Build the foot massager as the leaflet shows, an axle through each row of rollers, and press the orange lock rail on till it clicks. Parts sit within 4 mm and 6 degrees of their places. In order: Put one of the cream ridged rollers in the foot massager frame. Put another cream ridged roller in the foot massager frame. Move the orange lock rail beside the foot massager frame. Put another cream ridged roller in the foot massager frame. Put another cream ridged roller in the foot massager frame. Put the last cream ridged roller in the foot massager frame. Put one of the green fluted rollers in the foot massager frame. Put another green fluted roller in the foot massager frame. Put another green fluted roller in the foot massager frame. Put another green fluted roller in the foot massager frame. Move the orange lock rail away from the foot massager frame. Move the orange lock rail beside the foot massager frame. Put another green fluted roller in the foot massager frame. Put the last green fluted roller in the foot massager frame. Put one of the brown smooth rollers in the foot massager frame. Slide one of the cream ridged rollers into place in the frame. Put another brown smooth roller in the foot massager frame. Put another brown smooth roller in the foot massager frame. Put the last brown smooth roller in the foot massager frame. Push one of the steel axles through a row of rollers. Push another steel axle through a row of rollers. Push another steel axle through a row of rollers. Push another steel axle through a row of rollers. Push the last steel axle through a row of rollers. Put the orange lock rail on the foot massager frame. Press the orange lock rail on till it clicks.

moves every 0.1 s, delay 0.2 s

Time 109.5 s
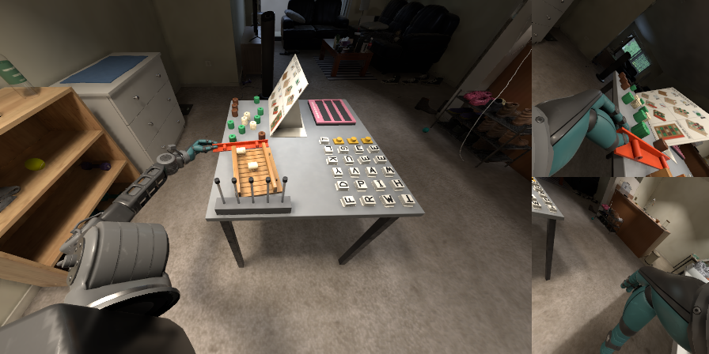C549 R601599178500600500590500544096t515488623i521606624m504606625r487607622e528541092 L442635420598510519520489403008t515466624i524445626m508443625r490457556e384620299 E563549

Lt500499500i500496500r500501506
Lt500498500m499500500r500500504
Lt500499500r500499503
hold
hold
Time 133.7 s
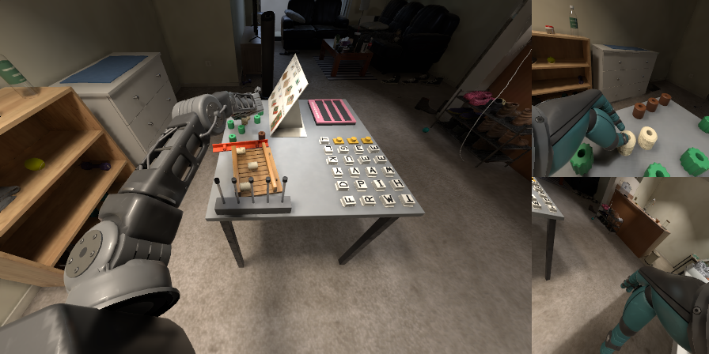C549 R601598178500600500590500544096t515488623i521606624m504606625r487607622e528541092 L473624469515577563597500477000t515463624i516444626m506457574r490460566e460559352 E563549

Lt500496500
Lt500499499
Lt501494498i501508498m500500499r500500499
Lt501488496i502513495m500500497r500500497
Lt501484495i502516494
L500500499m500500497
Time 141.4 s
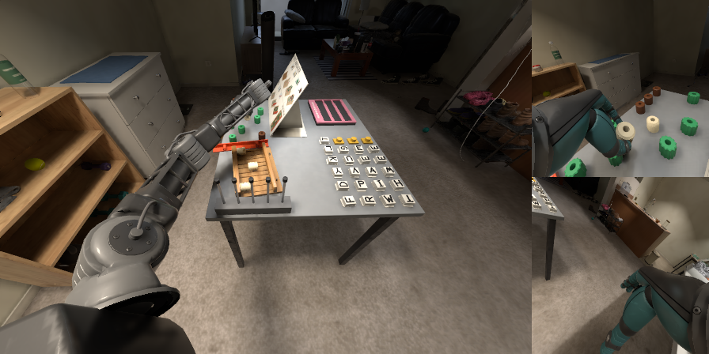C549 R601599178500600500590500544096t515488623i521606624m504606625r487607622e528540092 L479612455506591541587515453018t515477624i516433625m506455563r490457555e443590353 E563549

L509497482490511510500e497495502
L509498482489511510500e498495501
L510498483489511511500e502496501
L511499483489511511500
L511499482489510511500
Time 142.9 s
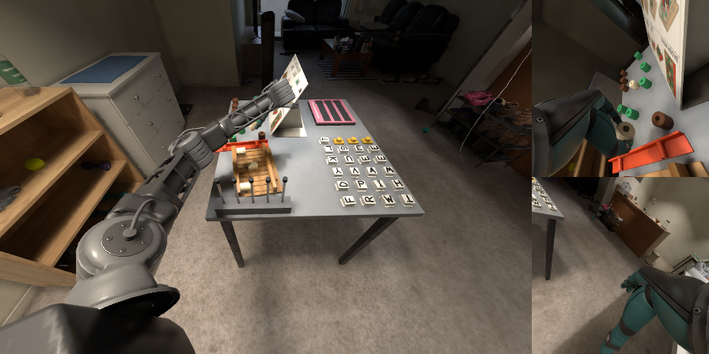C549 R601599178500600500590500544096t515488623i521606624m504606625r487607622e528540092 L492609424458590496532511406018t515477624i516433625m506455563r490457555e447588353 E563549

L509502482491509509500e498482503
L507509480492507508500e493479503
L505517479494506506500e491484502
L502521481496504504500e491492501
L501521485e493498500
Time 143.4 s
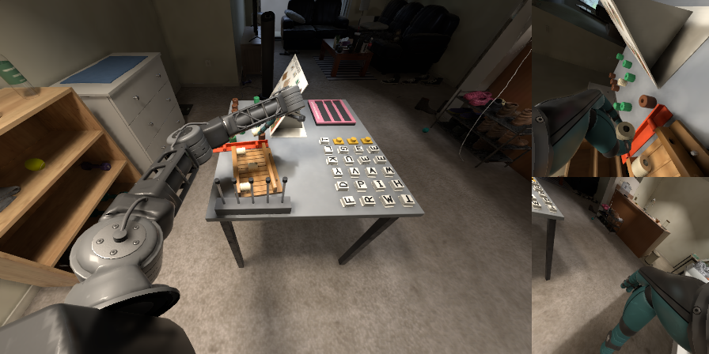C549 R601599178500600500590500544096t515488623i521606624m504606625r487607622e528541092 L495611415444582491518502402018t515477624i516433625m506455563r490457555e447583354 E563549

L500520489
L500516491
L500510494
hold
hold
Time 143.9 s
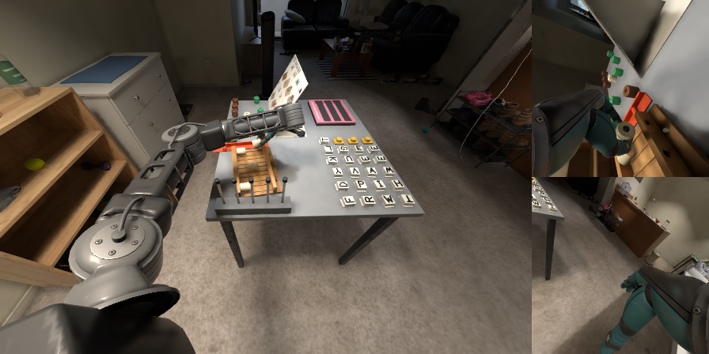C549 R601599178500600500590500544096t515488623i521606624m504606625r487607622e528540092 L496621408442581491515500401018t515477624i516433625m506455563r490457555e443582354 E563549

Lt502485496
hold
L500502500
L501504500
L501506500
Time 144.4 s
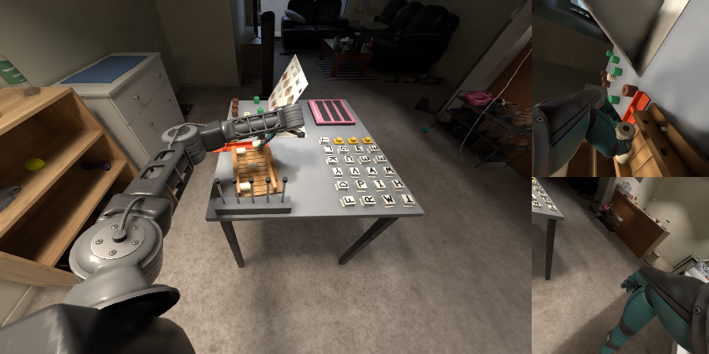C549 R601599178500600500590500544096t515488623i521606624m504606625r487607622e528540092 L496621408442581491516500401017t516476624i516432625m506455563r490457555e443582354 E563549

L500506500
L500506500
L500499500
hold
hold
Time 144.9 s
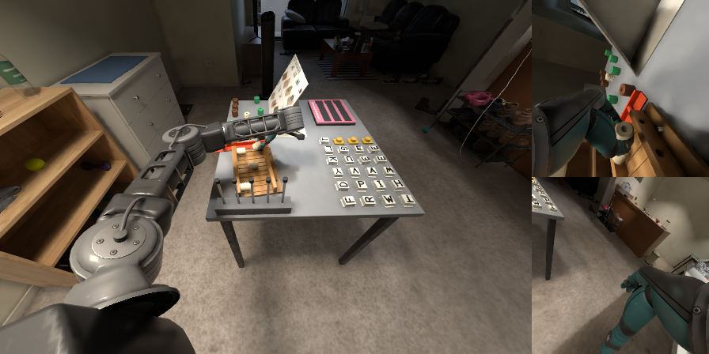C549 R600599178500600500590500544096t515488623i521606624m504606625r487607622e528540092 L495624408442581491516500401017t514476624i515432625m506455563r490457555e443583354 E563549

hold
hold
hold
hold
L500502500
L499504500
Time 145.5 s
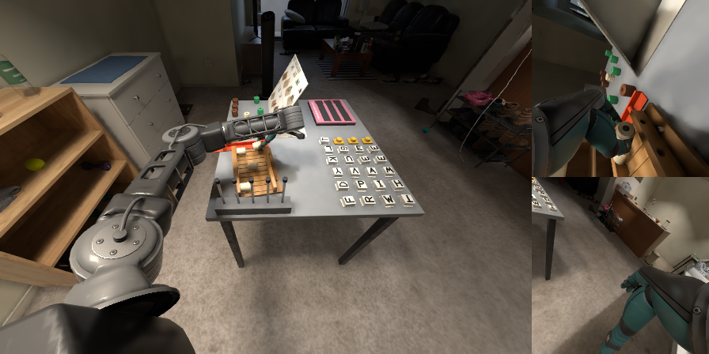C549 R601599178500600500590500544096t515488623i521606624m504606625r487607622e528540092 L496623408442581491516500401017t516476624i516432625m506455563r490457555e443583354 E563549

L499505500
L500505501
L501506500
L501506500
L500505500
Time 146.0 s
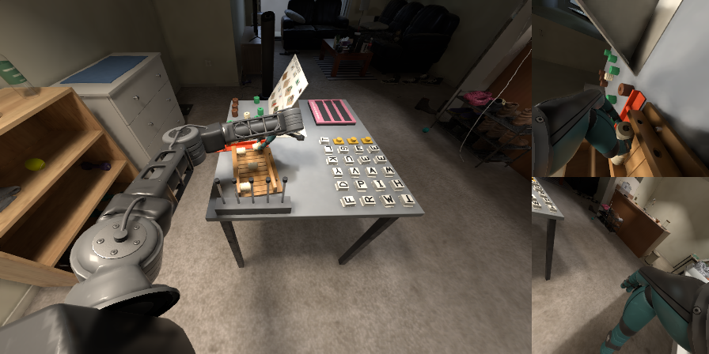C549 R601599178500600500590500544096t515488623i521606624m504606625r487607622e528540092 L496625408442581491516500401017t516476624i516432625m506455563r490457555e443583354 E563549

L500504500
L501503500
L501503500
hold
L500502500
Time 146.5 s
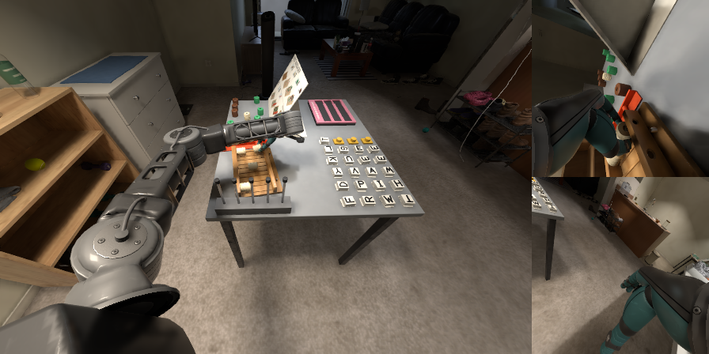C549 R601599178500600500590500544096t515488623i521606624m504606625r487607622e528540092 L496627408442581491516500401017t516476624i516432625m506455563r490457555e443584354 E563549

L501502500
L501502500
L501502500
L501502500
L500502500
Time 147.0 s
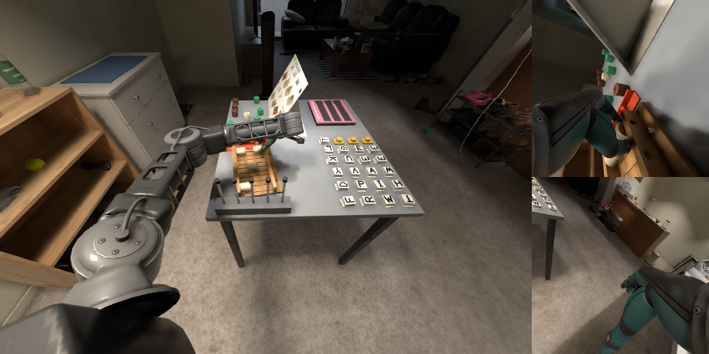C549 R601599178500600500590500544096t515488623i521606624m504606625r487607622e528540092 L496628408442581491516500401017t516476624i516432625m506455563r490457555e444585354 E563549

L500503500
hold
hold
hold
hold
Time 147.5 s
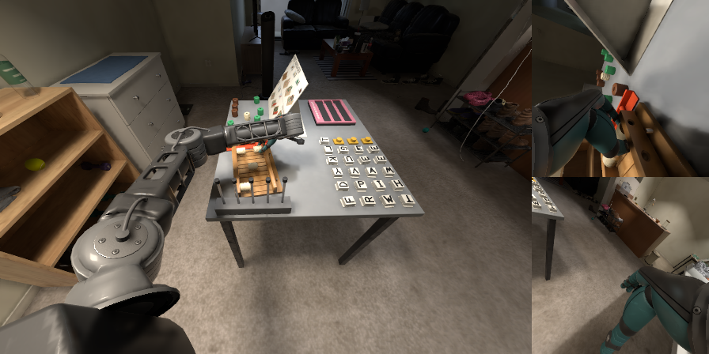C549 R601599178500600500590500544096t515488623i521606624m504606625r487607622e528540092 L496629408442581491516500401017t516476624i515432625m506455563r490457555e444585354 E563549

L501500500
L502499500t500486497
hold
L502499500
hold
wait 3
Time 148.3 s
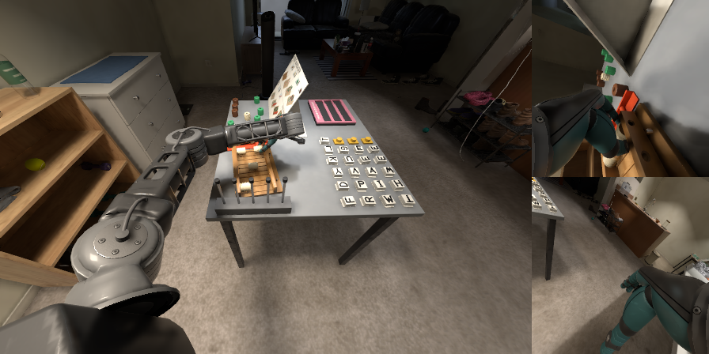C549 R601599178500600500590500544096t515488623i521606624m504606625r487607622e528540092 L497629408442581491516500401017t515476624i515432625m506455563r490457555e444585354 E563549

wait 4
Lt501488497i501511497
L501501500t501495499i501505499
Lt500501500i500499500
Lt500503500i501497500
L500500500t500505500i500495500
Lt500506500i500493500m500501504r500502504
Li500493500m500502507r500503506
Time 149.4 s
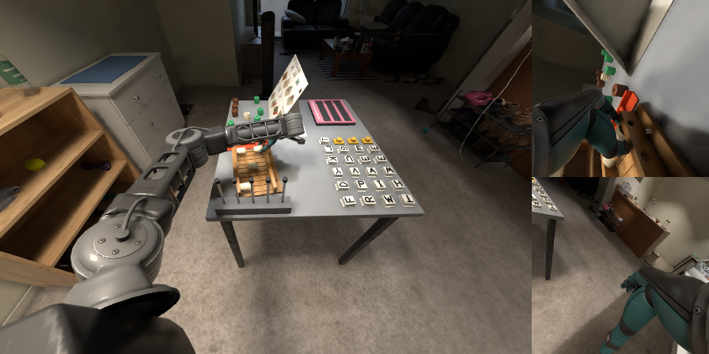C549 R601599178500600500590500544096t515488623i521606624m504606625r487607622e528540092 L497629408442581491516500401020t514478624i515431625m506455563r490457555e444585354 E563549

Li500496500m500502508r500503507
Lt501501500i500499500m500500506r500501506
Li500501500m500499505r500500505
hold
hold
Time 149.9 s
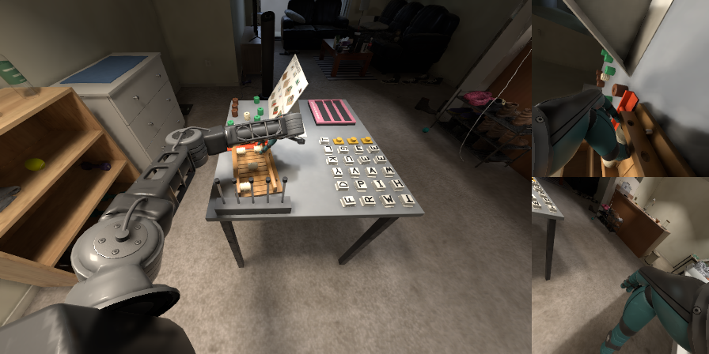C549 R601599178500600500590500544096t515488623i521606624m504606625r487607622e528540092 L497629408442581491516500401028t514483624i515423625m506457571r490460564e444585354 E563549

L502493501
L503485502t501500501
L504477503t500499500
L503473504500499499500t500499500
L501471508502498496500
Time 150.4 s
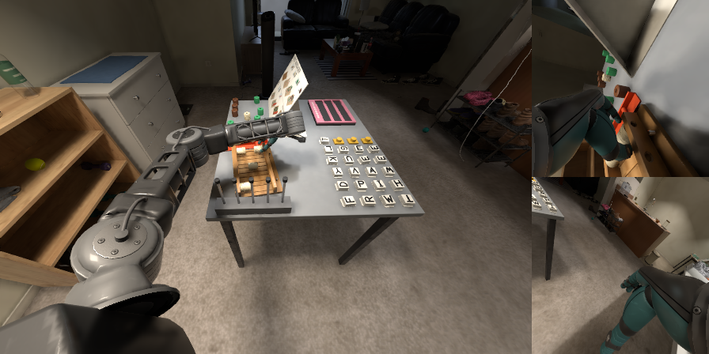C549 R601599178500600500590500544096t515488623i521606624m504606625r487607622e528540092 L498626409442581491515500401029t515484624i515424625m506456574r490460566e445584354 E563549

L498473513505496493500
L494480518507494489500
L491488520509493487500
L489493520509493486500
L489494520510493486500
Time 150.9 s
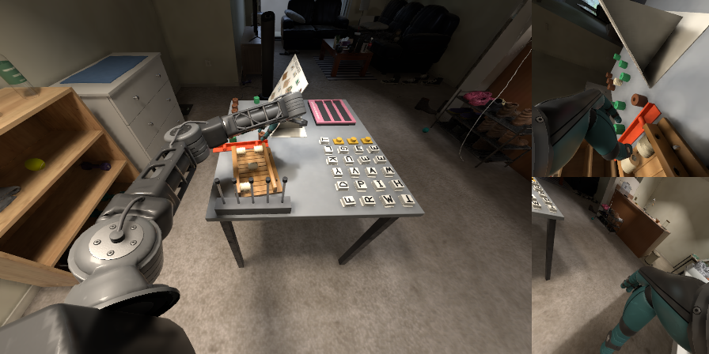C549 R601599178500600500590500544096t515488623i521606624m504606625r487607622e528540092 L498613414450587493521504402028t515483624i515424625m506456574r490460566e445581354 E563549

L489494520510493485500
L489494520510493485500
L489494520509493486500
L490494520509493486500
L490494519510493485500
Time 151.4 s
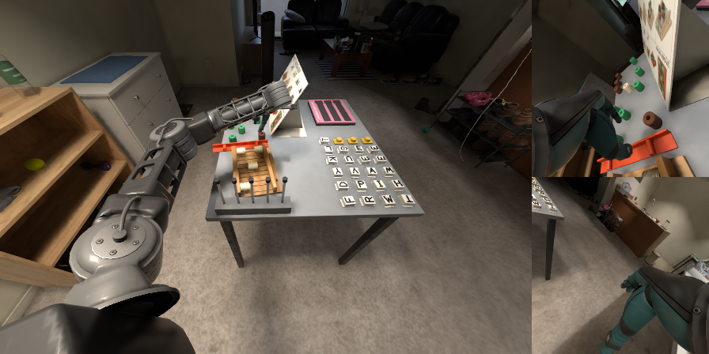C549 R600599178500600500590500544096t515488623i521606624m504606625r487607622e528540092 L493610426477597504537513408028t515483624i515424625m506456574r490460566e435579354 E563549

L490494519510493485500
L489494519509493486500
L489494519509493486500t500501500i500499500
L489495519510493486500
L489497519510493485500
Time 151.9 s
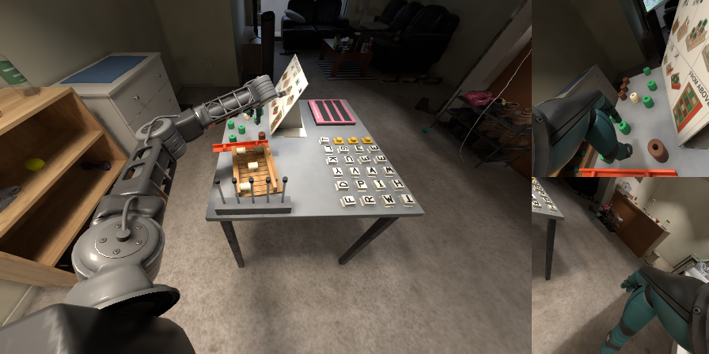C549 R601599178500600500590500544096t515488623i521606624m504606625r487607622e528540092 L489607435499599517550515415028t515483624i515424625m506456574r490460566e429577353 E563549

L488500522509493485500
L488503526509493486500
L487508530510492486500
L487512532510492486500
L486518535510493486500
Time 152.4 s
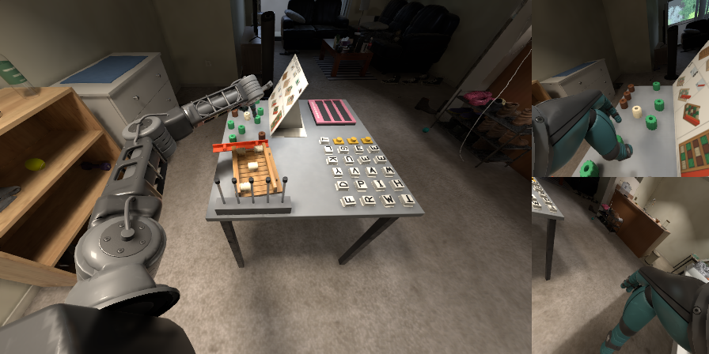C549 R601599178500600500590500544096t515488623i521606624m504606625r487607622e528540092 L484606447520592533564513425029t515483624i515423625m506456574r490460566e423575351 E563549

L486521537509493486500
L486524538509493486500
L487524538509493486500
L489524536509494488500e524514504
L491524532508495489500
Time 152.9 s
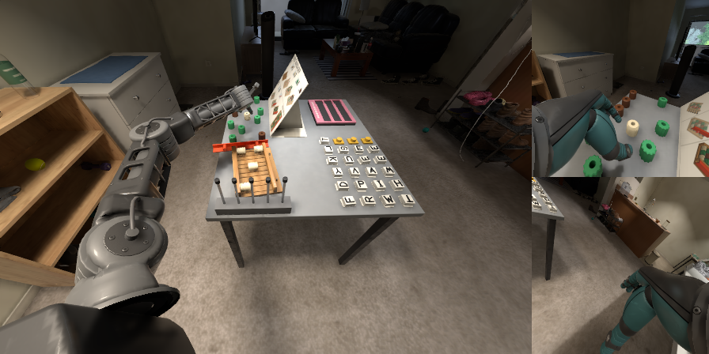C549 R601599178500600500590500544096t515488623i521606624m504606625r487607622e528540092 L478615466536578551576506436029t515483624i515423625m506456574r490460566e426579352 E563549

L495522524506496493500
L499522515
L503521509501499499500
L503519506
L503516505
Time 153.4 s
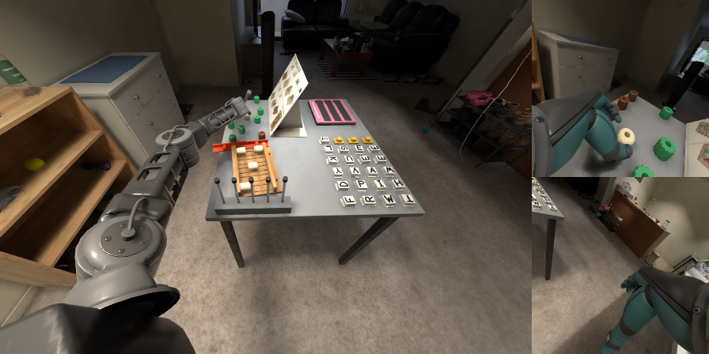C549 R601598178500600500590500544096t515488623i521606624m504606625r487607622e528540092 L475626481544566561581500442029t515483624i515423625m506456574r490460566e442586353 E563549

L503512504
L503507502
hold
hold
hold
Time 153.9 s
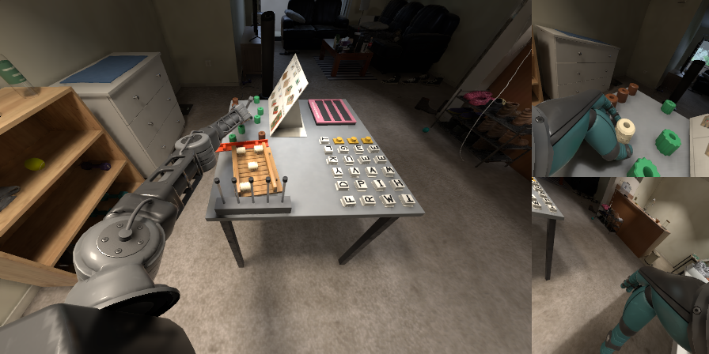C549 R601598178500600500590500544096t515488623i521606624m504606625r487607622e528540092 L477633483544565562582500442029t515483624i515423625m506456574r490460566e450589353 E563549

Lt500495500i500505500
hold
Li500505500
Lt500496500i500505500
hold
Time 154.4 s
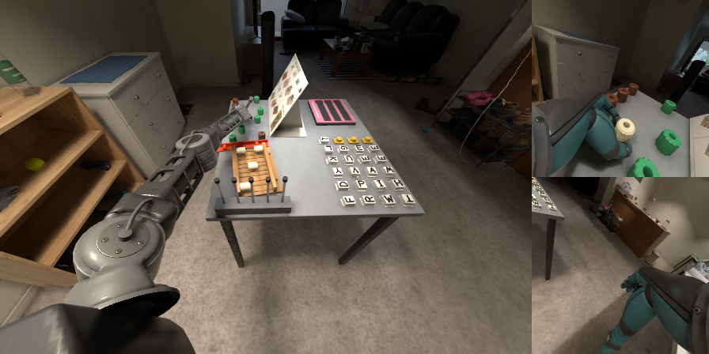C549 R601598178500600500590500544096t515488623i521606624m504606625r487607622e528540092 L477633483544565562582500442024t515480624i515426625m506456574r490460566e450589353 E563549

Lt500497500i500505500
Lt500501500i500501500
Lt500495499i500505499m500500499r500500499
Lt500490498i501509498m500500497r500500497
Li501510498
Lt501489498i502510498m500500497r500500497
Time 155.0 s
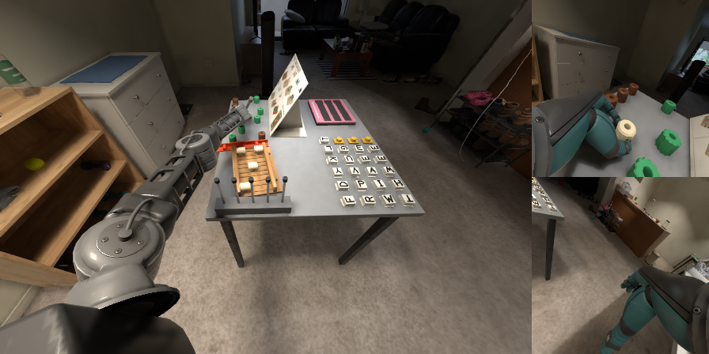C549 R601598178500600500590500544096t515488623i521606624m504606625r487607622e528540092 L477633483544565562582500442019t515477624i515431625m506456573r490460565e450589353 E563549

L500499500t501489498i501511498m500500497r500500497
L500492499t501488498m500500497
L499484497i501511497m500500497r500500497
L498475496i502512497m500500497r500499497
L499469494m500500497
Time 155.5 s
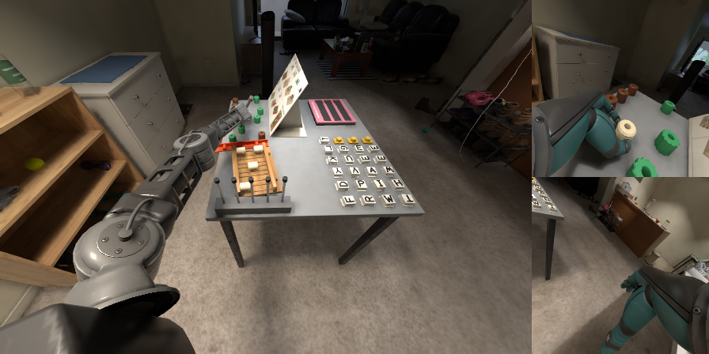C549 R601598178500600500590500544096t515488623i521606624m504606625r487607622e528540092 L477631483544565562582500442017t515476624i515432626m507456568r490460561e449588353 E563549

L501465491499501501500t501487497m500500497r500499498
L502465487497502503500m500500497r500499498
L506473476494505506500t501486497i501513497m500499498
L510483465492508509500i502514496r500499499
L512492458490510511500m500499499r500499499
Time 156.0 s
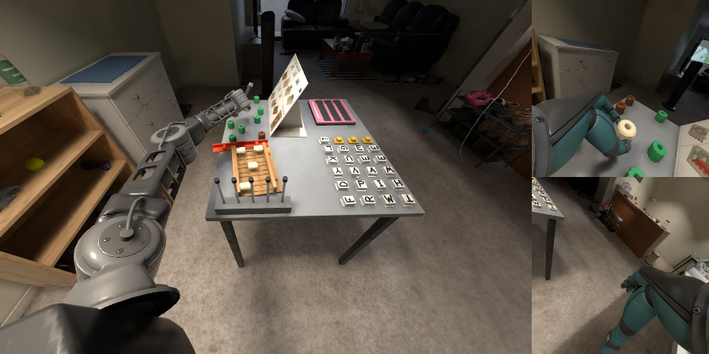C549 R601598178500600500590500544096t515488623i521606624m504606625r487607622e528540092 L477614476542570558580501440017t515476624i515432625m507456564r490458557e433581353 E563549

L512497456489510511500
L512498455488510511500
L512498455488510512500
L512497456488510512500
L511497456488510511500
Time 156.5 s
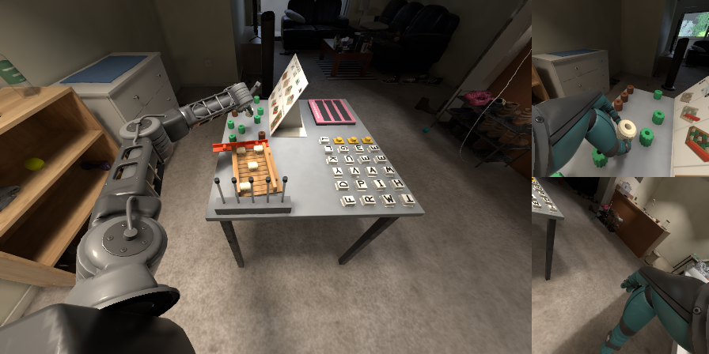C549 R601598178500600500590500544096t515488623i521606624m504606625r487607622e528540092 L482612455536584540570505428017t515476624i515432625m507455563r490457556e421575351 E563549

L512497458488511511500
L512497459489511512500
L513497458489510512500t502485497
L513497456489510512500
L512499455488510511500
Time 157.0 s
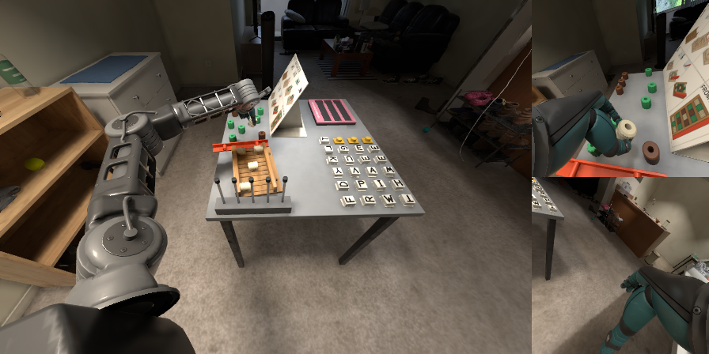C549 R601598178500600500590500544096t515488623i521606624m504606625r487607622e528540092 L487611432522596518555503416017t515476624i515432625m507455563r490457556e416571349 E563549

L511499456488510511500
L511498456488510512500
L514498457488510512500
L515498457488510512500
L514497456489510512500e515505505
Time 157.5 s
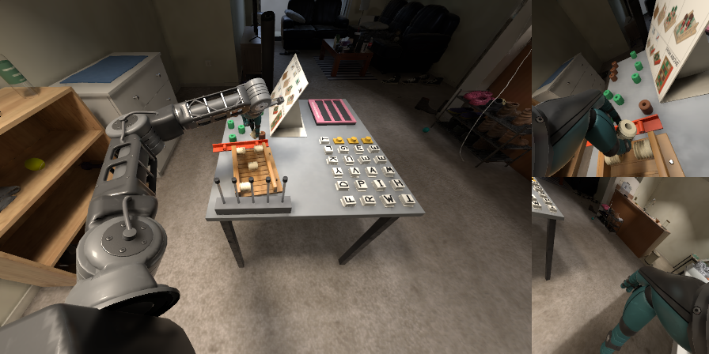C549 R601598178500600500590500544096t515488623i521606624m504606625r487607622e528540092 L492610406500600495538496408017t516476625i515432625m507455563r490457556e418572350 E563549

L513498455489510512500e516505505
Re499497500 L513500457489509511500e517503505
Re499500501 L511501468491507508500e514499504
Re499500501 L507499481495504505500e509493503
Re500501500 L504499488496502504500e505489502
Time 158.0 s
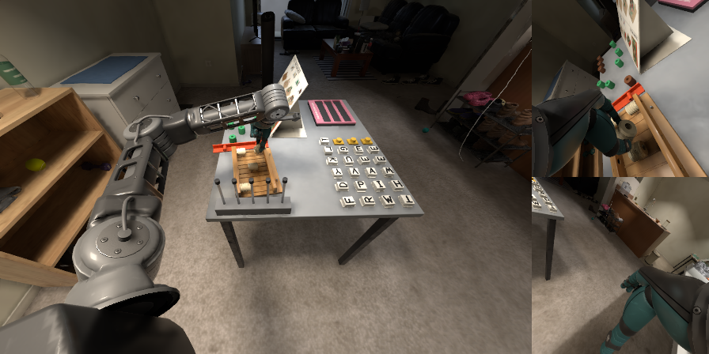C549 R601600178500600500590500544096t515488623i521606624m504606625r487607622e528540092 L497610386480596481525486404017t516476625i515432625m507455563r490457556e424575352 E563549

L504500489497502503500e505489501
Re501502499 L504500488497503503500e504489501
L504501488497503503500e505489500
L504499488497502503500e505490500
L505501482495503504500e507487500
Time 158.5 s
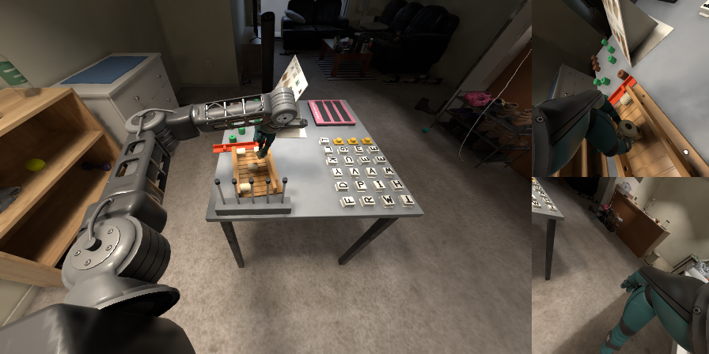C549 R601600178500600500590500544096t515488623i521606624m504606625r487607622e528540092 L498610379473593477521482404017t516476625i515432625m507455563r490457556e427570352 E563549

L508506471493506506500e511484501
L508510466493506507500e513485501
L507515469495504506500
L504518476497502503500
L502519481
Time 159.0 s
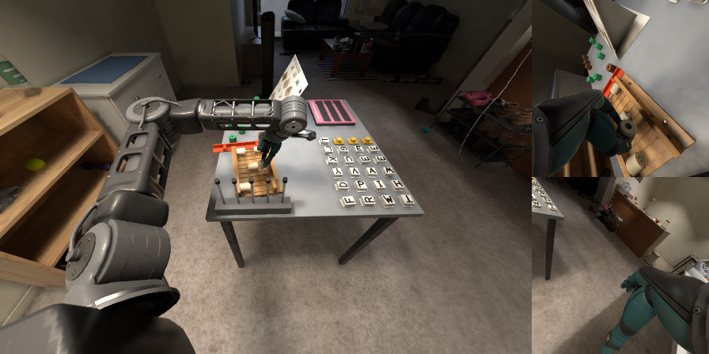C549 R601599178500600500590500544096t515488623i521606624m504606625r487607622e528541092 L501613365461587471516475405017t516476625i515432625m507455563r490457556e433562353 E563549

L501518484
L500516487
L500512491
hold
hold
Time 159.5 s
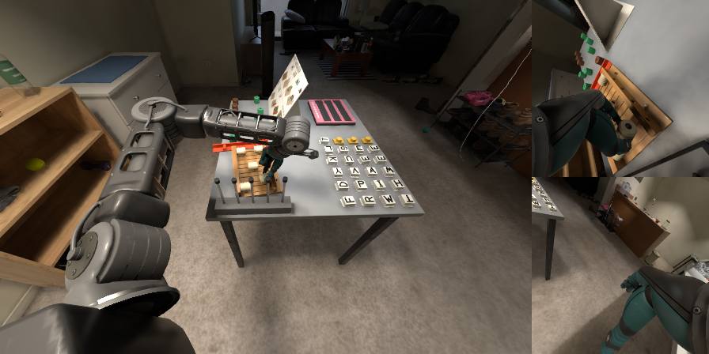C549 R601599178500600500590500544096t515488623i521606624m504606625r487607622e528540092 L502620357460587470515474405017t516476625i515432625m507455563r490457556e434563353 E563549

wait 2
L500500500
L500502500
L500504500
L500505500
L500506500
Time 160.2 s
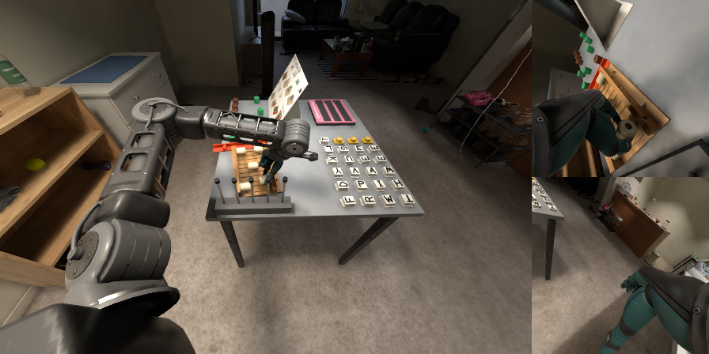C549 R601599178500600500590500544096t515488623i521606624m504606625r487607622e528541092 L502621357461587470515474405017t516476625i515432625m507455563r490457556e434563353 E563549

L500506500
L500505500
L501505500
L501505500
L500506500
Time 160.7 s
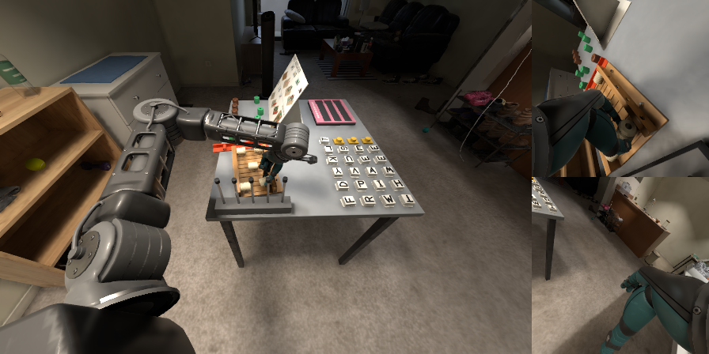C549 R601599178500600500590500544096t515488623i521606624m504606625r487607622e528541092 L502624357461587470515474405017t516476625i515432625m507455563r490457556e434564353 E563549

L500506500
L500505501
L501503501
L501502500
L501502500t500485496i501513497
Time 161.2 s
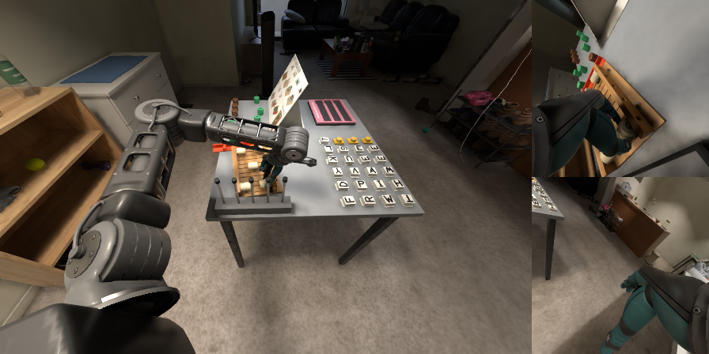C549 R601599178500600500590500544096t515488623i521606624m504606625r487607622e528541092 L502627357461587470515474405017t516476625i515432625m507455563r490457556e435564354 E563549

L501503500
hold
L501502500
L501502500
L500503500
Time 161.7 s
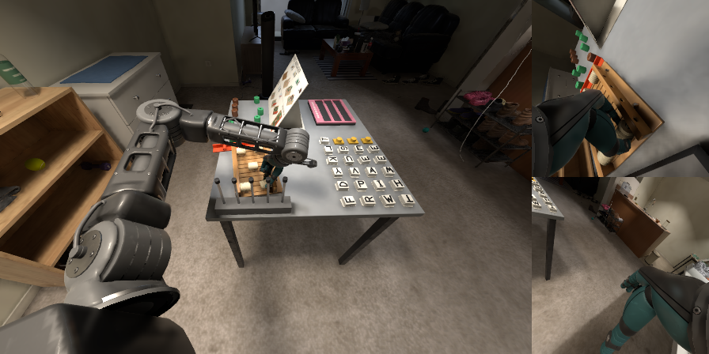C549 R601599178500600500590500544096t515488623i521606624m504606625r487607622e528541092 L502628357461587470515474405017t515475624i514432625m507455563r490457556e435565354 E563549

L500503500
L500503499
hold
L500502499
L499500500
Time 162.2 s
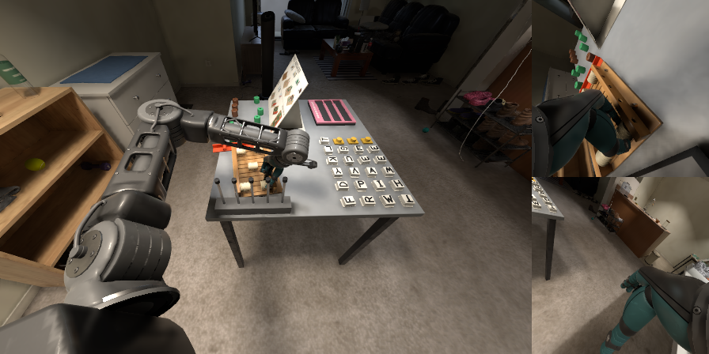C549 R601599178500600500590500544096t515488623i521606624m504606625r487607622e528541092 L503629357461587470515474405017t515475624i514432625m507455563r490457556e436565354 E563549

hold
hold
hold
hold
hold
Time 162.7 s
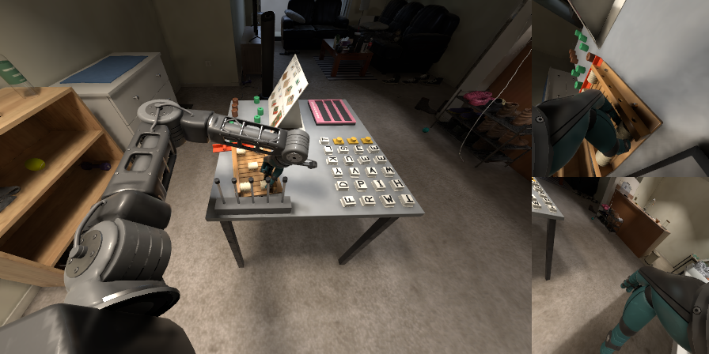C549 R601599178500600500590500544096t515488623i521606624m504606625r487607622e528541092 L503629357461587470515474405017t515475624i514432625m507455563r490457556e436565354 E563549

hold
L501500500
L502500500
L502500500
L502500500
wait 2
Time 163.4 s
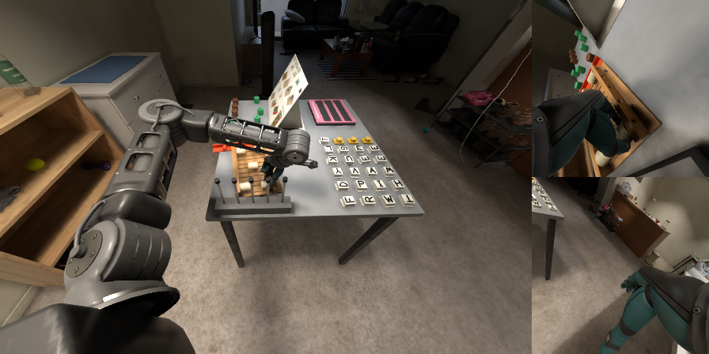C549 R601599178500600500590500544096t515488623i521606624m504606625r487607622e528541092 L503629357461587470515474405017t515475624i514432625m507455563r490457556e436565354 E563549

hold
Lt500493499i501507499
Lt500501500i500501500
Lt500502500i500498500
Lt500504500i500496500
Lt500506500i500493500m500501503r500501502
Li501493500m500501507r500502506
Li501494499m500502507r500502508
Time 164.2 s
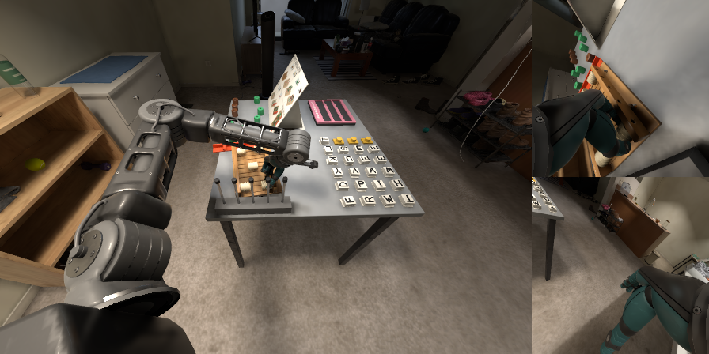C549 R601599178500600500590500544096t515488623i521606624m504606625r487607622e528541092 L503629357461587470515474405020t514478624i514429626m507455563r490457556e436564354 E563549

Lt501501500m500501507r500502506
Lm500500505r500501504
Lr500500503
Li501499500
Li501500501m500500501
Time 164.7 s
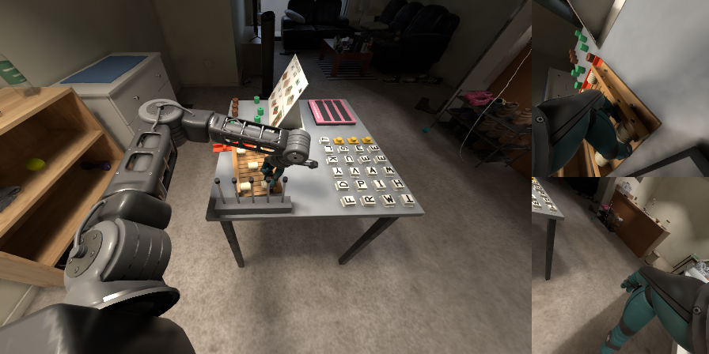C549 R601599178500600500590500544096t515488623i521606624m504606625r487607622e528541092 L503629357461587470515474405028t515482624i515423625m507457573r490460564e436564354 E563549

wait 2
L501493502i500501500
L502485503
L503478504i500502500
L503474505501500500500
L500471511502499497500
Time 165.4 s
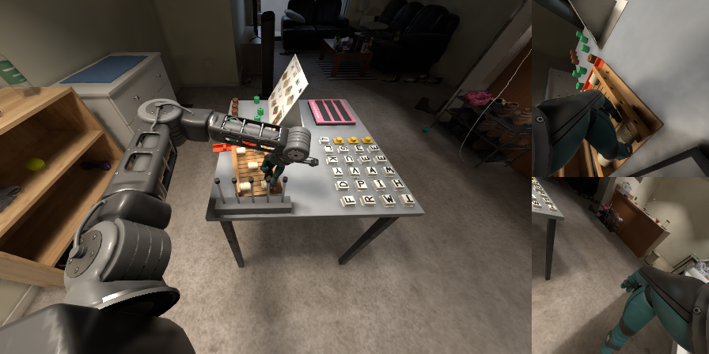C549 R601599178500600500590500544096t515488623i521606624m504606625r487607622e528541092 L504625358461587470515474405028t515482624i515423625m507457574r490460566e436564354 E563549

L496472517504497493500
L489479523506495489500
L485488526508494487500
L483493528509494486500
L483494528510494486500i500499500
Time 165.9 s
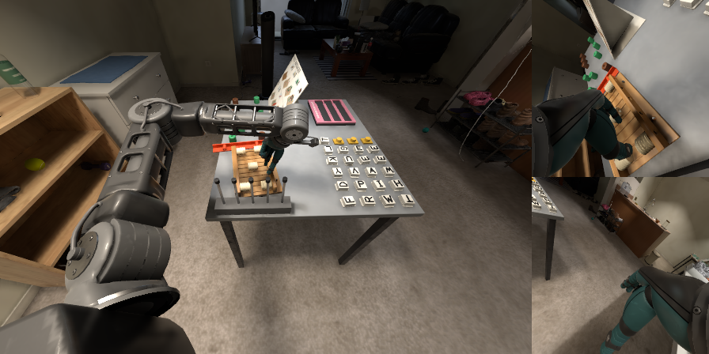C549 R601599178500600500590500544096t515488623i521606624m504606625r487607622e528541092 L503614364470592473517477404027t515482624i515425626m507457574r490460566e430564353 E563549

L483493528509493485500
L483493527509493485500
L483493528509493485500
L484494528510494485500t500501500e474521485
L484494528510494485500
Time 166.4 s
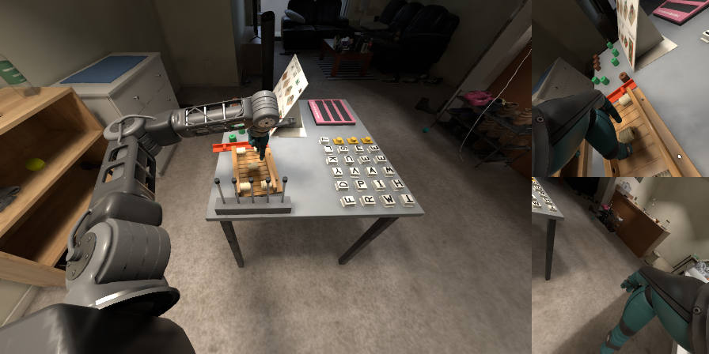C549 R601599178500600500590500544096t515488623i521606624m504606625r487607622e528541092 L496610379497599486523487404027t515482624i515424626m507457574r490460566e413573348 E563549

L485494528509493485500
L483495528509493486500
L483495529509493485500i500499500
L483497531509493485500
L482500533509493485500e485519484
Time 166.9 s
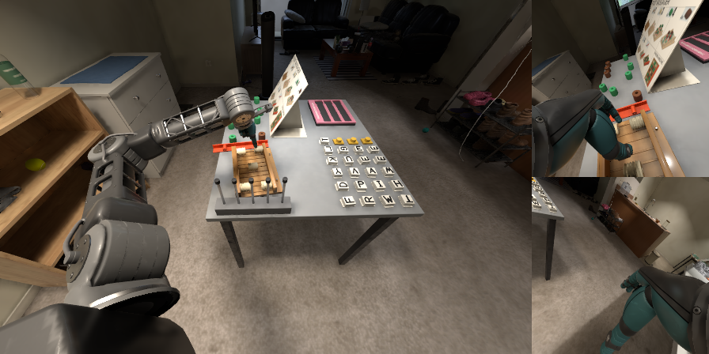C549 R601599178500600500590500544096t515488623i521606624m504606625r487607622e528541092 L489607395524597503532494405028t515483624i515424626m507457574r490460566e401583341 E563549

L482505536510494486500e487519485
L481510538509494486500e489517486
L480514540508494487500e492513488
L481515541507495488500e495511491
L482517540507495490500e497509494
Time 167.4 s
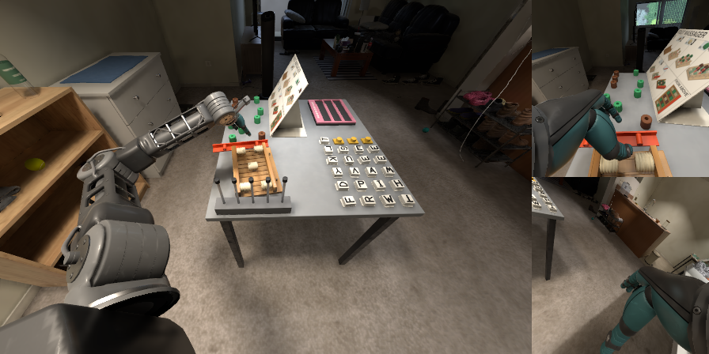C549 R601599178500600500590500544096t515488623i521606624m504606625r487607622e528541092 L481608413547586520542499409028t515483624i515423626m507457574r490460566e394591333 E563549

L482519539507495490500e499508496
L482519538507495490500e501507498
L482520537506495490500e503507500
L484520536506496490500
L487519533506496491500
